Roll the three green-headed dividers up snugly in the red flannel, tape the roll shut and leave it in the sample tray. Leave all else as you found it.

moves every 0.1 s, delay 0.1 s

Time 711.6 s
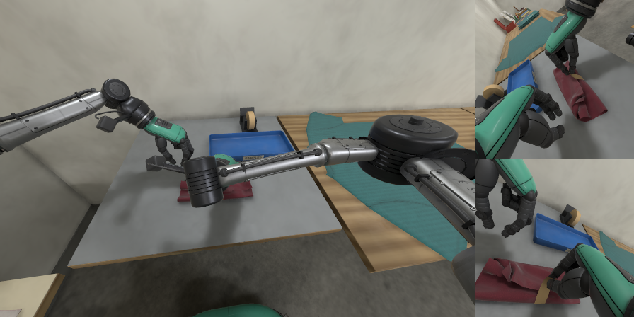C543 R489587326495598517527485595000t514540625i516552626m506545563r490543556l478542551e570536304 L456581340501600491401500488014t515468624i523439625m506438625r490460566l478461559e395536271

R499504506505499499500
R499506506507499499500
R499507505508499500500
R499508504509499500500
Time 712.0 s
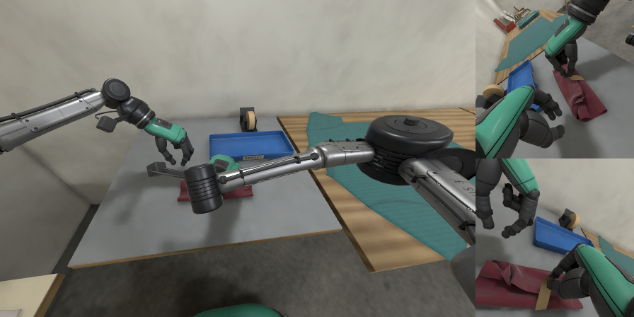C543 R489589328496597524525477594000t514540625i516552626m506545563r490543556l478542551e569537304 L456581340501600491401500488014t515468624i523439625m506438625r490460566l478461559e395536271

R499508504509499499500
R500508502509499499500e494500501
R500508501509498499500
R500505500506499499500
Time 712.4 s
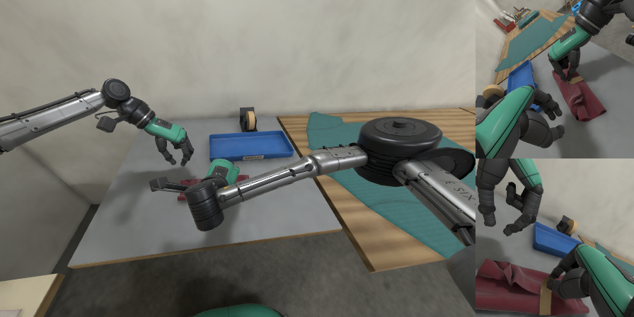C543 R489592330496593537523465591000t514540625i516552626m506545563r490543556l478542551e567538304 L456581340501600491401500488014t515468624i523439625m506438625r490460566l478461559e395536271

hold
hold
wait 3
R500500500
hold
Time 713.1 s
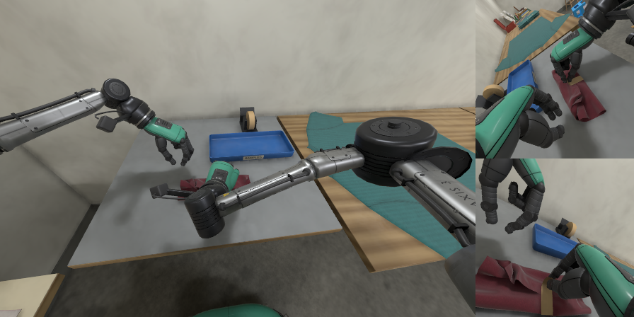C543 R489593330497592540522462590000t514540625i516552626m506545563r490543556l478542551e566538304 L456581340501600491401500488014t515468624i523439625m506438625r490460566l478461559e395536271

hold
hold
R500501500
R500503500
R501504499
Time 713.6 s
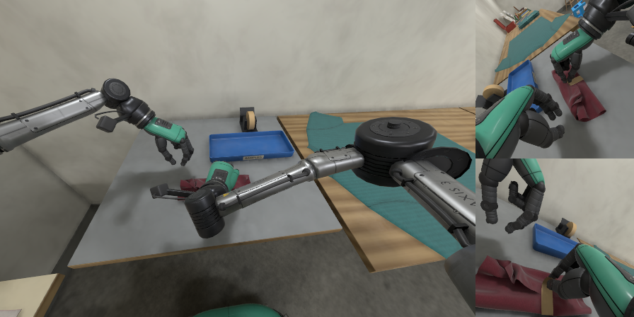C543 R489594330497592540522462590000t514540625i516552626m506545563r490543556l478542551e566538304 L456581340501600491401500488014t515468624i523439625m506438625r490460566l478461559e395536271

R500504499
R500504500
R500505500
R500505500
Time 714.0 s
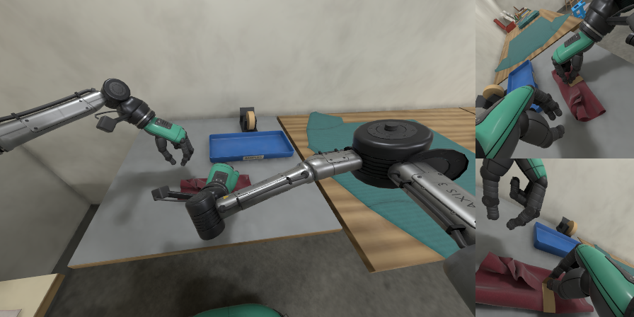C543 R489595330497592540522462590000t514540625i516552626m506545563r490543556l478542551e566539304 L456581340501600491401500488014t515468624i523439625m506438625r490460566l478461559e395536271

R500500500
R500499499
hold
hold
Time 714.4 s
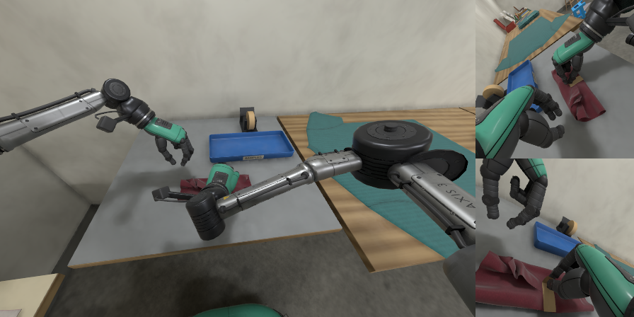C543 R489595330497592540522462590000t514540625i516552626m506545563r490543556l478542551e566539304 L456581340501600491401500488014t515468624i523439625m506438625r490460566l478461559e395536271

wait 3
R500501500
R500502500
R500502500
hold
R500503500
hold
hold
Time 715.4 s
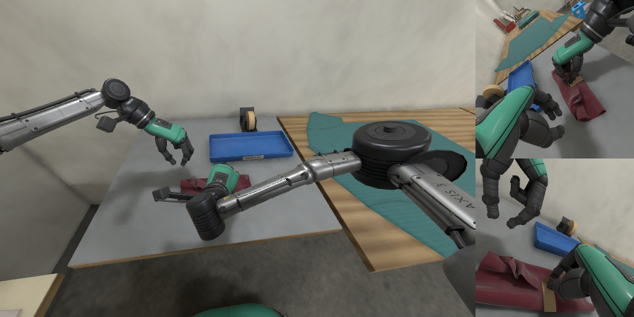C543 R489596330497592540522461590000t514540625i516552626m506545563r490543556l478542551e566540304 L456581340501600491401500488014t515468624i523439625m506438625r490460566l478461559e395536271

Rt502515495r499500500
R500501501t502511496i502490496m500500501r499500501l500500501
R501500504t501498499i500503499m500499506r500497503
R501499505t501487500i499515500m500501508r501497506l501498505
R501498504t501484500i499516500m500499509r500499505l500498504
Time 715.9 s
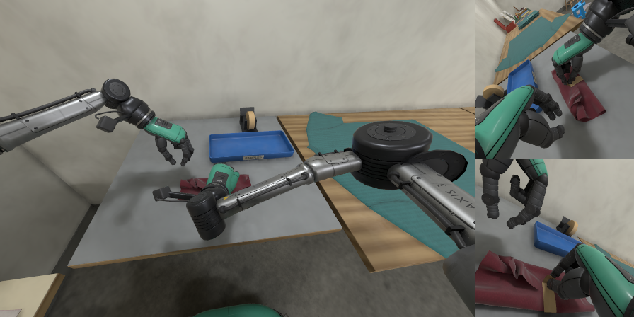C543 R489596331497592540522462590000t515540624i517554625m506544567r490541558l478541552e566540304 L456581340501600491401500488014t515468624i523439625m506438625r490460566l478461559e395536271

R501498503t500483500i498516500r500500504l500499503
R501499503t500487500i499507500m500499503l500500502
R501499503t500489500i500501500r500500502
R501499503r500500502l501500502
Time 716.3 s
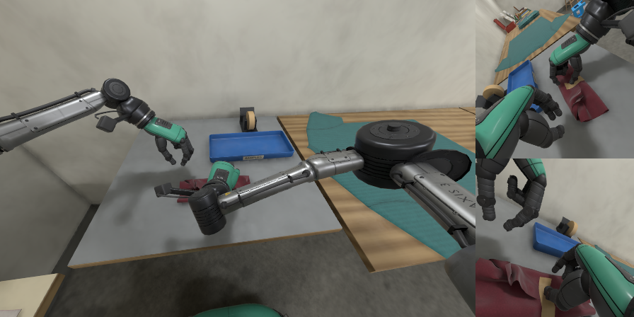C543 R490595333497592540522462590017t515525624i515571626m506543574r490540563l478540557e567539304 L456581340501600491401500488014t515468624i523439625m506438625r490460566l478461559e395536271

R501501502r500500502
R500502501t499496501r500500502l500500502
R500503501t499497501
Rt499498501
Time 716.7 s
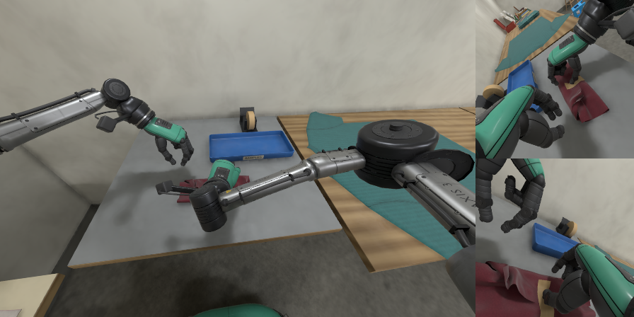C543 R490595334497592540522462590021t516521623i516570626m506543574r490540565l479540559e567539304 L456581340501600491401500488014t515468624i523439625m506438625r490460566l478461559e395536271

Rt499498501
Rt499498501
Rt499498501l501499500
Rt499498501
Rt499498501
R501499500t499498501
R500494500
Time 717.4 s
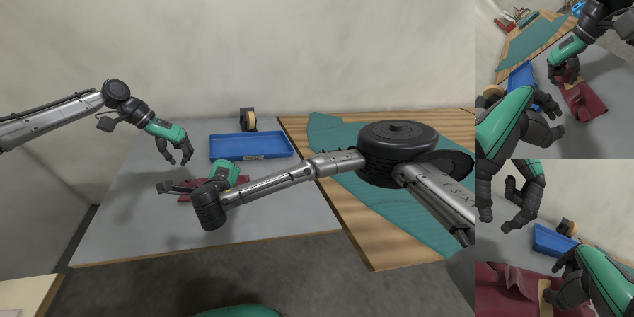C543 R490595334497592540522462590018t515524624i516570626m506543574r490540566l479539559e567539304 L456581340501600491401500488014t515468624i523439625m506438625r490460566l478461559e395536271

R498492504
R496493508t500501500
R495498509t500503499
R496503507
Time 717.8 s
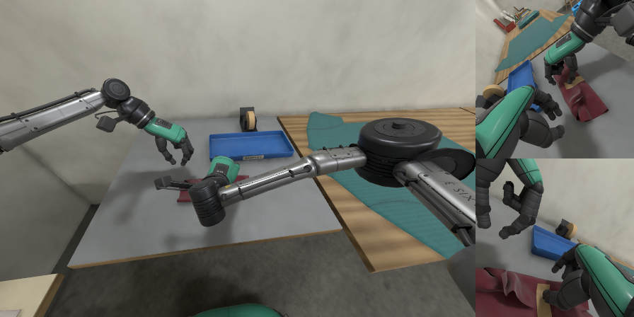C543 R489592336497592540522462590020t515522625i516570626m506543574r490540566l479539559e567538304 L456581340501600491401500488014t515468624i523439625m506438625r490460566l478461559e395536271

R498506504
R500507502
R500506500
hold
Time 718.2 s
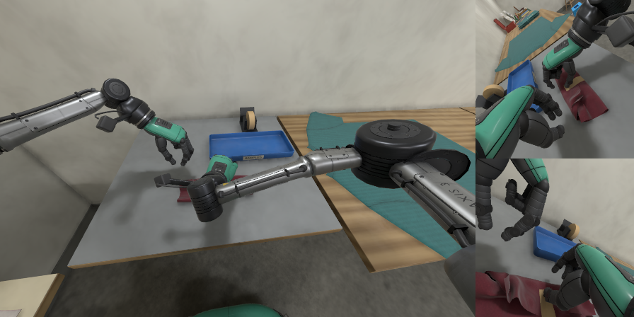C543 R488595337497592540522462590017t515525624i516570626m506543574r490540566l479539559e566539304 L456581340501600491401500488014t515468624i523439625m506438625r490460566l478461559e395536271

R500501500t500499500
hold
Rt500498501
Rt501497501
hold
R500502500
hold
Rt500496501
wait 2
